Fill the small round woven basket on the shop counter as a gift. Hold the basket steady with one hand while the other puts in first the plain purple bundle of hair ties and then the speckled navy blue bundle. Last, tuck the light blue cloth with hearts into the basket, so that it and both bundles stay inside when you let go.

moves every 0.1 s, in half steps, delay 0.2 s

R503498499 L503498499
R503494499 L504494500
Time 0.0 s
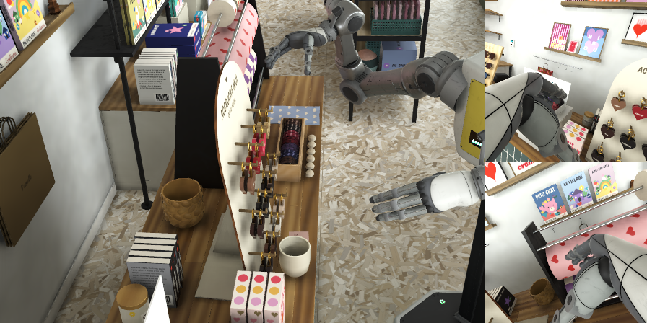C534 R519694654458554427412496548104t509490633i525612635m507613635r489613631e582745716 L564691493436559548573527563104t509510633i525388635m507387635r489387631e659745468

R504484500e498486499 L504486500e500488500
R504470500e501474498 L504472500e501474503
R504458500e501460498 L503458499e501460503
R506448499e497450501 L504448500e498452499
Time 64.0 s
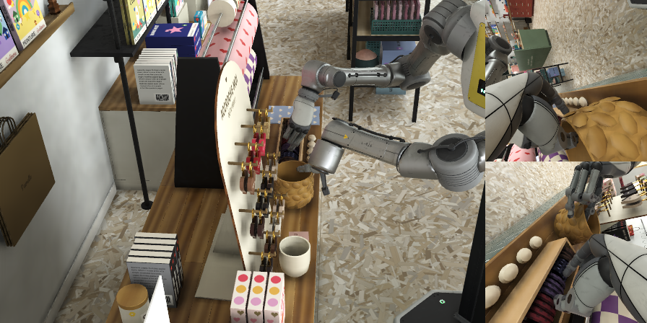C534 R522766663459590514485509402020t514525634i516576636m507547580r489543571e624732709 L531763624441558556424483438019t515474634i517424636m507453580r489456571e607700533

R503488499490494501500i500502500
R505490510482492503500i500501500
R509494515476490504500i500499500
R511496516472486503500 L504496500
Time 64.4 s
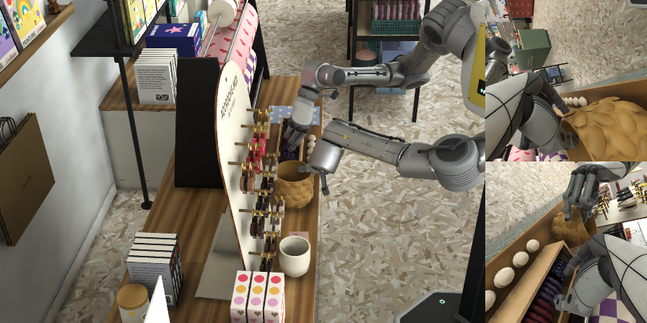C534 R521765662458591509488504401022t514525634i516578636m507547580r489543571e623732709 L530763624441558556424483438019t515474634i517424636m507453580r489456571e607700533

R507496511472486503500
R505498508480492502500
R503498502
hold
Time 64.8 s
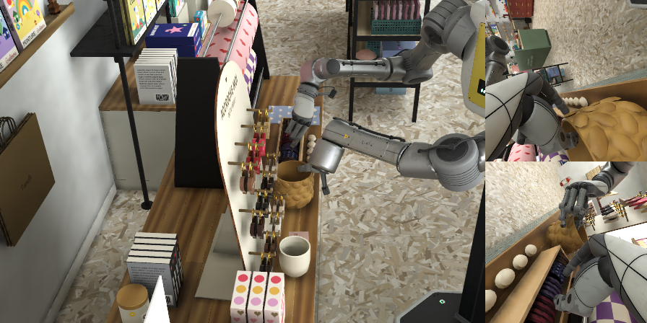C534 R523765664456589488496485401021t514525634i516577636m507547580r489543571e627729712 L531763625441558556424483438019t515474634i517424636m507453580r489456571e607700533

hold
hold
R503502499497496501500 Lt500497500i499503500
R503506502492494502500 Lt501495500i500505500
R503508502490496501500 Li500505500
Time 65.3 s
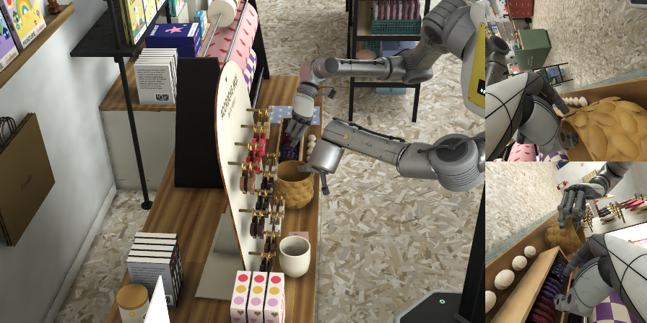C534 R523765664457589487497484401021t514525634i516577636m507547580r489543571e627729712 L531763624441558556424483438019t515474634i517424636m507453580r489456571e607700533

R502510504493498500500 Lt501496500i500506500
R502510504t500498501 Lt500497500i500505500
R503510507 Lt500497501i500506500
R503510507501500498500 Lt500497500i500506500
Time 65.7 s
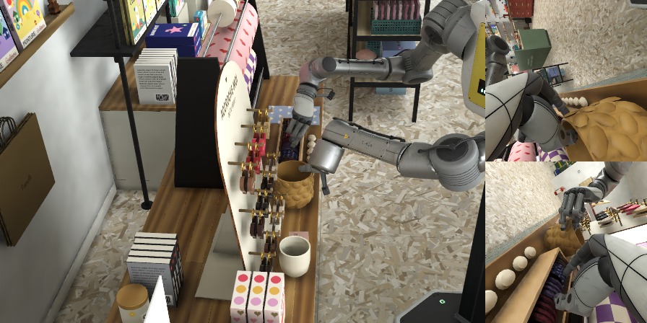C534 R523766664456588481500479402019t515527634i516577636m507547580r489543571e627729712 L531763624441558556424483438011t515469634i517430636m507453580r489456571e607700533

R503512507504502498500t499496501 Lt501496500i501506500
R502512504511506498500 Lt501495500i501506500
R502510501517508499500t499495501 Li501506500
R502508497518510497500 Lt501496500i501506500
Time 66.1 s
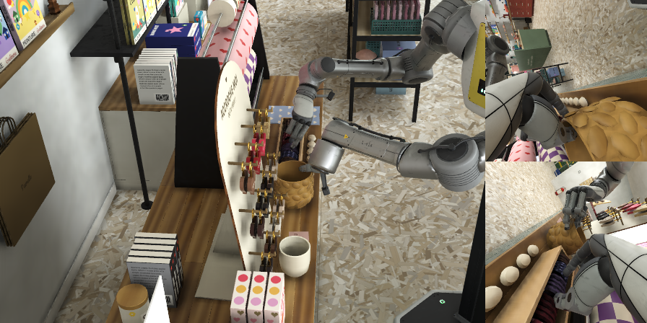C534 R523767666457588482499480402019t515527634i516577636m507547580r489543571e627729712 L531763624441558556424483438004t516465634i517437636m507453580r489456571e607700533

R500508496518510497500t499496500 Lt501495500
R500508493518508497500t499496500 Lt500498500i500503499
R500508493515508498500 Lt500495498i500506498m500500499
R502504494510506499500 Lt501490497i501509497m500500497r500500497
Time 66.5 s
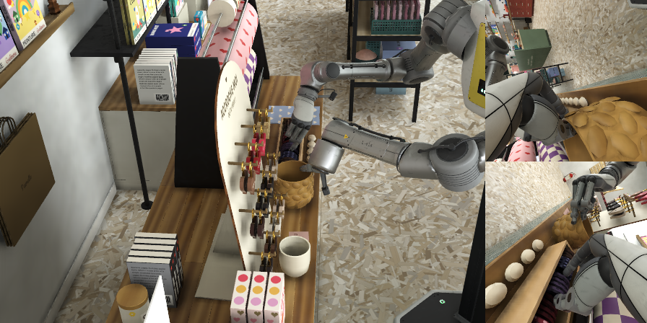C534 R522769666457590498492495400021t514525634i516576636m507547580r489543571e627729712 L531763624441558556424483438000t517461635i518443636m507453580r489456571e607700533

Ri499503500 Lt502486495i502510496m500500496
Lt502486495r500500497
R503502499i499504500 L503498499t501487496m500500497r500500497
Rt500499500i499505501 Lt501487496i501508497m500500497r500500497
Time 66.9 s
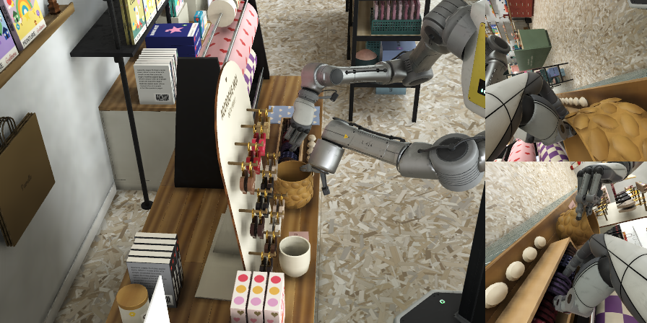C534 R522769665458591505489501401021t514523634i516574635m507547580r489543571e626730711 L531763625441558556424483438000t517462635i518446635m507453577r489456569e607700534

Lt501487496m500500497r500500497
Rt501504500i500499501 Lt501487496m500500497r500499497
Rt501506500i500495500
Ri500494500 Lt501487496m500500497r500499497
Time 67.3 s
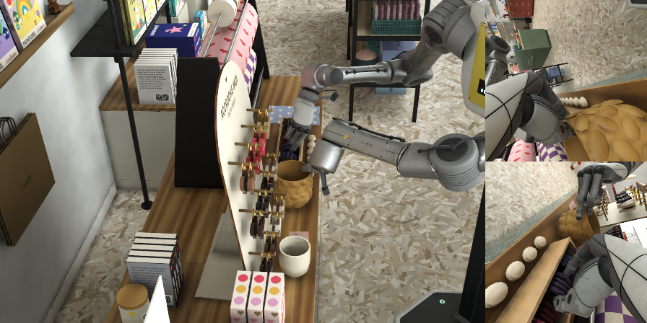C534 R522769665458591505490501401022t514523634i516576636m507547580r489543571e626730711 L531763624441558556424483438000t516462635i518447635m507453573r489456565e607700534

Rt501506500i500493500
R503502499t500504499i500496499 Lt501487496m500499497r500499498
Rt500505499i501495498m500500497r500501498
Rr500500497
